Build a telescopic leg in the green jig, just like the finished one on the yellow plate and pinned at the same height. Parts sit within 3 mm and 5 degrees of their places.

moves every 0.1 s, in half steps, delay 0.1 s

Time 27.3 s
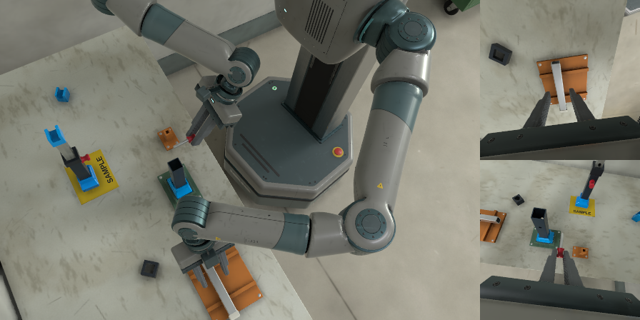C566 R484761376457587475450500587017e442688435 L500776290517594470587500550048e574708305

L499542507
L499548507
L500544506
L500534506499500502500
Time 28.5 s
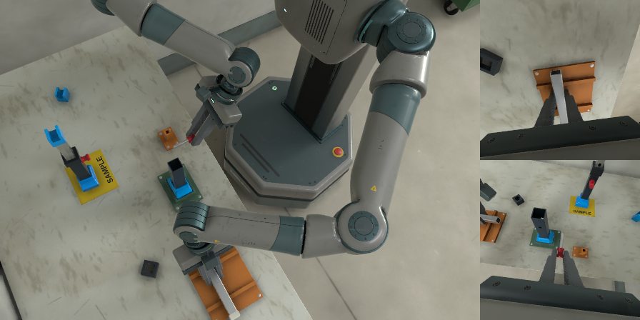C566 R484761376457587475450500587017e442688435 L500787290517594470587500550022e573714306

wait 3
L502496501
L500488503
L500472503
L498452509503500503500
L494436519510500506500
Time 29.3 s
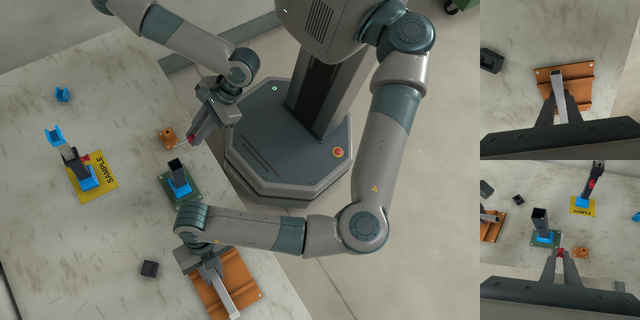C566 R484761376457587475450500587017e442688435 L500784291516594471587500550022e574712306

L488426532519500511500
L480422544530500518500e515470492
L478422553535500520500e518474492
L477420557539500523500e521478491
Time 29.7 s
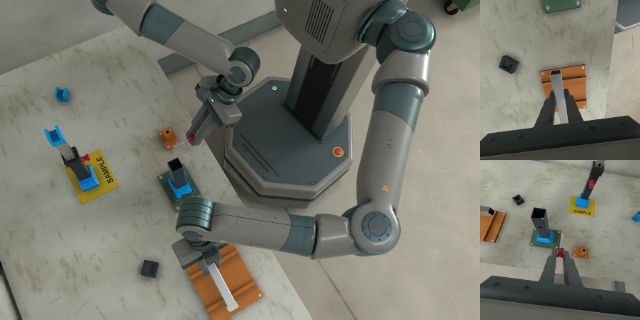C566 R484761376457587475450500587017e442688435 L497771297507599487587500550022e577707304

L479420558539500523500
L479420558539500523500
R500498503 L479420558540500521500
L477418557540500521500
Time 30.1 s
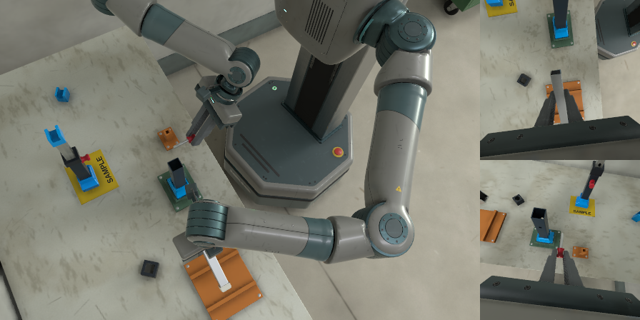C566 R484761376457587475450500587017e442688436 L493757308493599511587500550022e582705303

L477418557539500523500
L476418558539500523500
L477420560539500523500
L475422563539500523500
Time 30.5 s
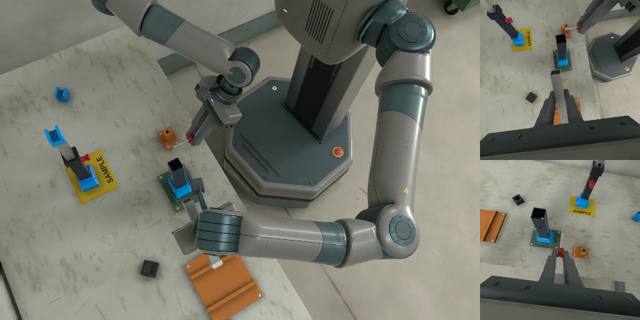C566 R484761376457587475450500587017e442688436 L489743318480591535587500550022e584705302

L473426564539500523500e502512501
L471432567539500523500e500516503
L470436572540500524500e497524503
L470440574540500524500e496534505
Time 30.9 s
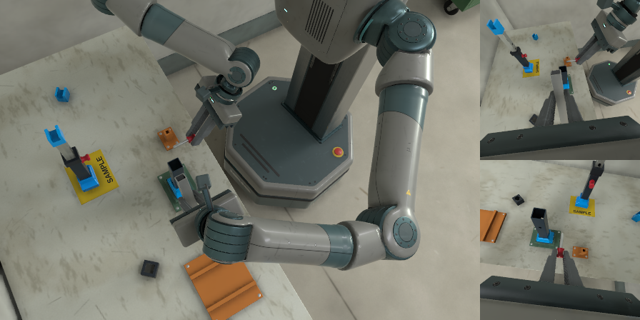C566 R484761376457587475450500587017e442688436 L484730329468576556587500550022e585708303

L469444579539500523500e495540506
L469446582539500523500e492544509
L468450586539500523500e490550512
L468450583539500523500e488552514
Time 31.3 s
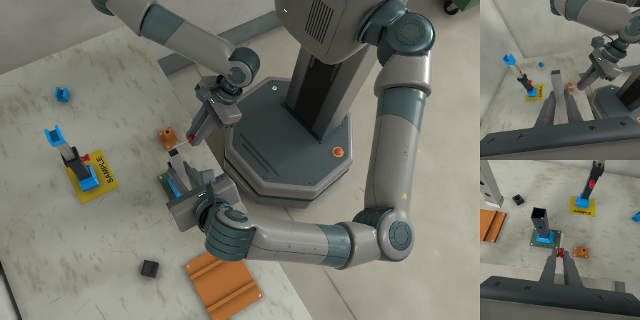C566 R484761376457587475450500587017e442688436 L478721344458556572587500550022e584716304

L473462574534500519500
L477478560528500516500
L486496544519500511500
L495514524
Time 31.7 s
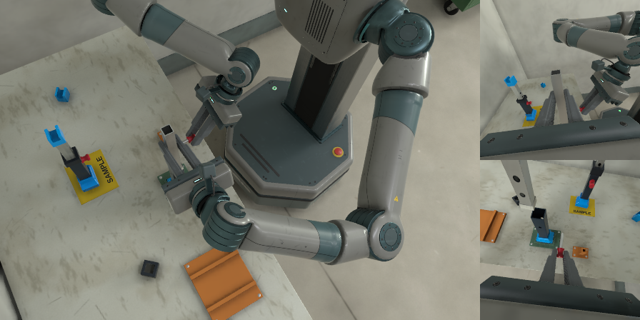C566 R484761376457587475450500587017e442688436 L473717355453537580586500550022e583724306

L501518511
L502512504502500501500
L500504503
hold
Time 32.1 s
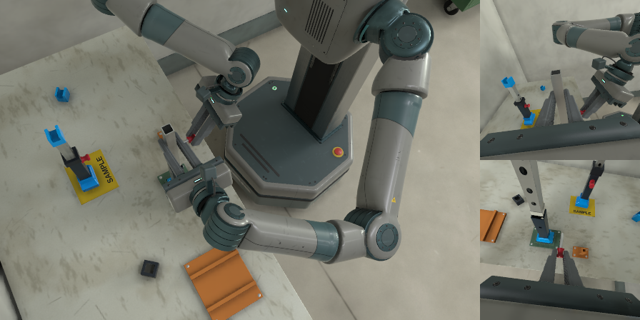C566 R484761376457587475450500587017e442688435 L473720356453535581586500550022e584727307

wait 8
L499496504
hold
hold
hold
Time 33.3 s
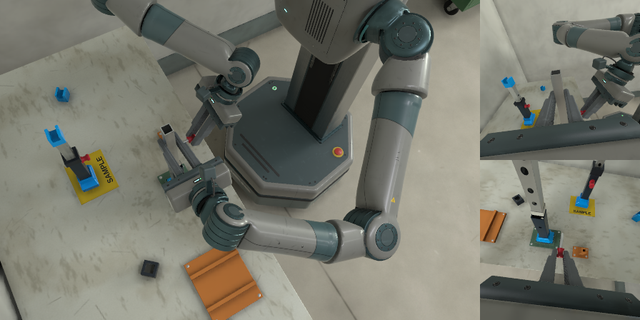C566 R484761376457587475450500587017e442688435 L473720356453535581586500550022e584727307

hold
L502498501500502500500
L503500500
hold
L503500503
L502502504
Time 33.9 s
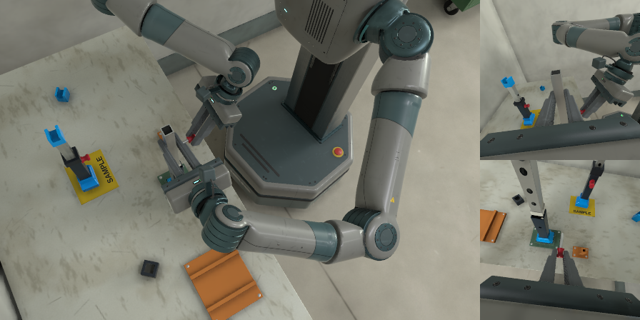C566 R484761376457587475450500587017e442688435 L473720356454535582587500549022e584727307

L502504504
L502506504
L500508503
L500508503
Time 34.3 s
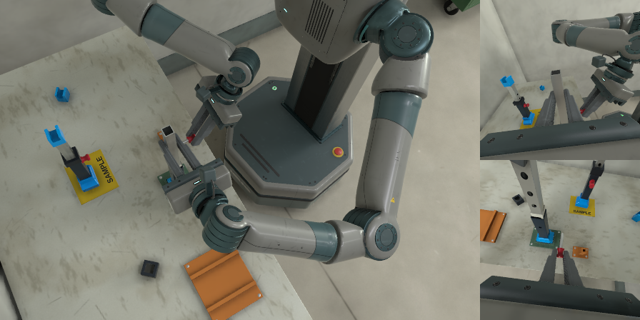C566 R484761376457587475450500587017e442688435 L473721356454535582587500549022e584728307

L500508503
L500506503
hold
hold
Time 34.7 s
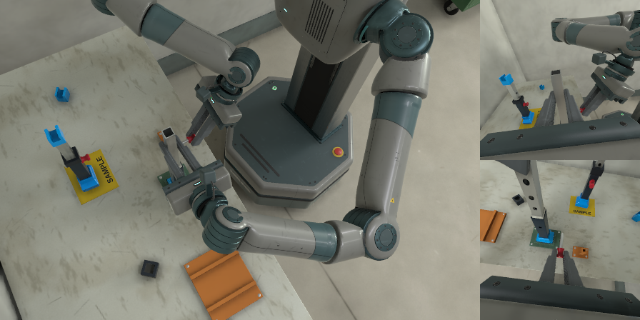C566 R484761376457587475450500587017e442688435 L473723356454535582587500549022e584729308

hold
R508490497 L500508503
R518482489 L500518503
R535468475e530472465 L500530503
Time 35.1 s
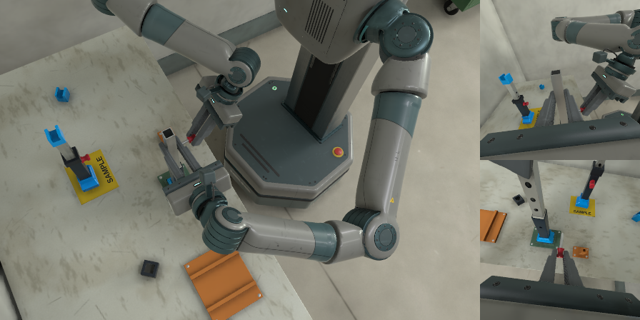C566 R485760375457587475450500587017e443687434 L473725356454535582587500549022e584730308

R548462462e546446453 L500534503
R552480458499502502500e554456446 L502540501
R547508461 L503544503e503522505
R525528468 L502544501e505520507
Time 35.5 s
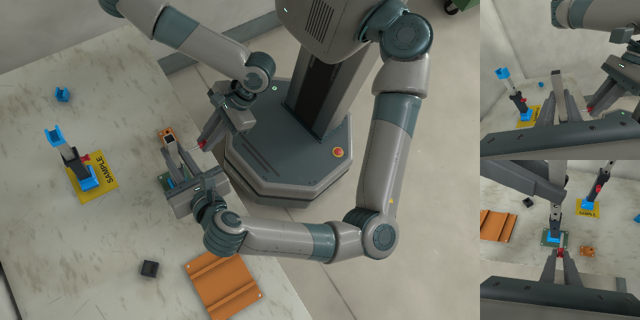C566 R493756368456586476451499587017e450681427 L474731356454535582587500549022e585733309

R501530474 L500542503e505516507
R486522483 L500536503
R482510490 L500526503
R487500494
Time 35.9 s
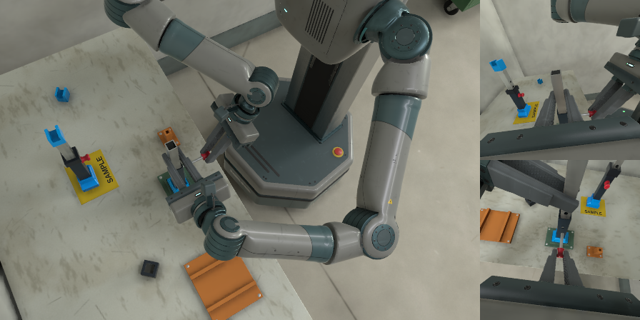C566 R493761363456586476451500587017e453684424 L473739355454534582587500549022e587737310

L502504504500500500500
hold
hold
hold
hold
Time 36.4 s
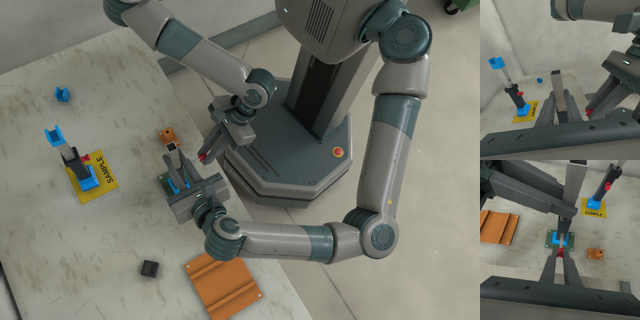C566 R492761363456586475451500587017e452684424 L474740356454534582587500549022e587737310

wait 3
R499498502
R494498500 L499496502
R490498496 L499494502
R488500495
R488500495
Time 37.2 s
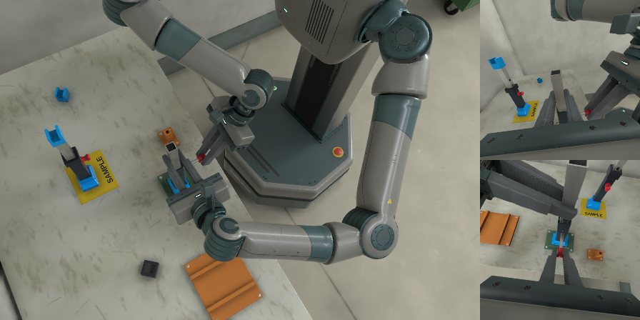C566 R491761362456586476451500587017e452684424 L473740355454534582587499549022e587737310

R490500496
R490498496
R489498498
R489498498
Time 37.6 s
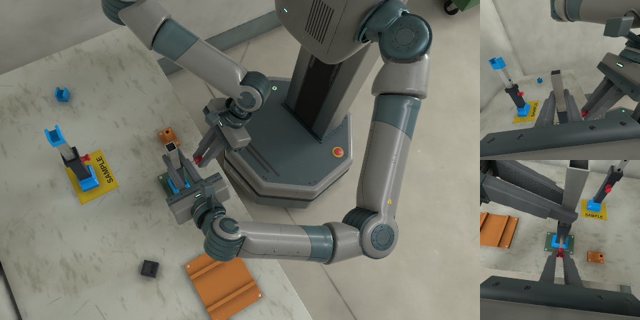C566 R489762361456586475451500587017e451684425 L473740355454534582587500549022e587737310

R487498497
R487498497
R488498495
R490498496
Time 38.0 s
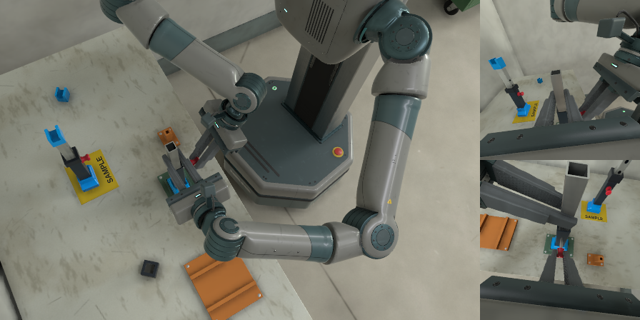C566 R487762360456586475451500587017e450684426 L473740355454534582587500550022e587737310

R490498496
R488498495
R487498497
R487498497
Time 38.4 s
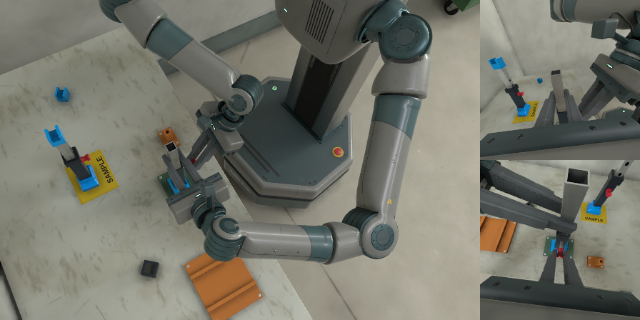C566 R484762358456586475451500587017e450684427 L473740355454534582587500549022e587737310

R487498497
R487498497
R489498498
R489498498
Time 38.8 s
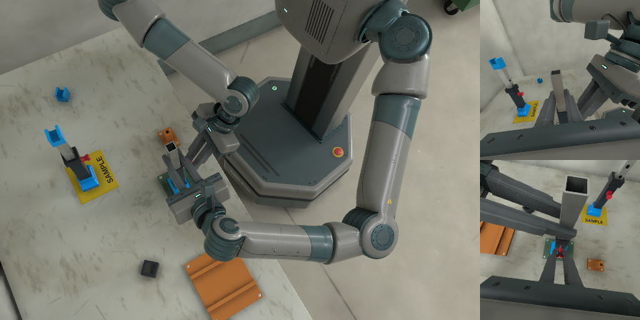C566 R482761357456586475451500587017e449684428 L473740355454534582587500550022e587737310

R489500498
R490500499
hold
hold
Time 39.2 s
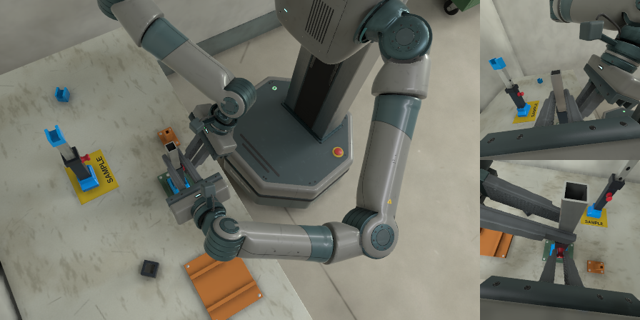C566 R481761356456586475451500587017e449684428 L473740356453534582587500550022e587737310

R497500503
hold
hold
R500498503500500500500
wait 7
R500498503500500500528 L502498504500500500526
hold
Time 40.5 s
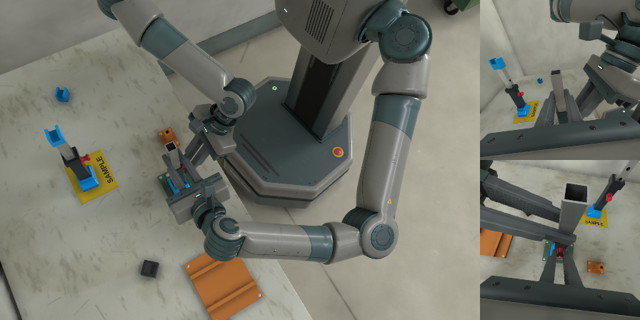C566 R481761356456586475451500587031e449684428 L473740355454534582587500549043e587737310

R499498502500502500500 L500498503
hold
L500496503
hold
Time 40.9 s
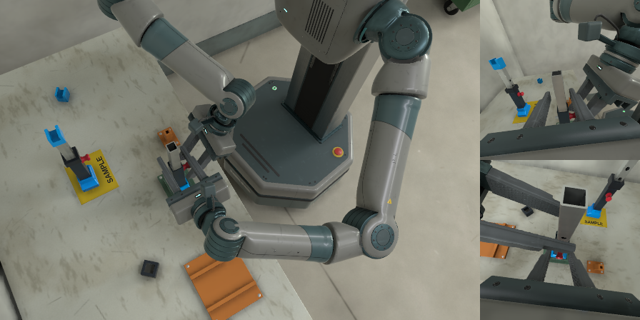C566 R480761356456586476452500587045e449684428 L473740355454534582587500549048e587737310

R505494504 L503496500
R510482506 L509492487
R515466513 L516486472
R519450524 L525478453498498499500
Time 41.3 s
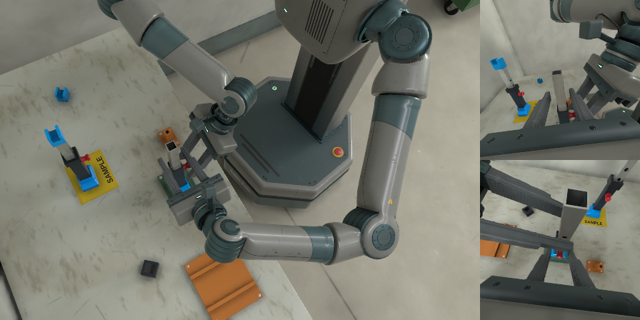C566 R482759357456586475451500587045e449682428 L475738353454534582587500549048e588736310

R513442540501502498503 L524480442497496497504
R486450565502508494500 L508502436492488491500
R455466588505512488504 L490528436487478484507
R431482604505516485500 L474546435484470478500e508472488
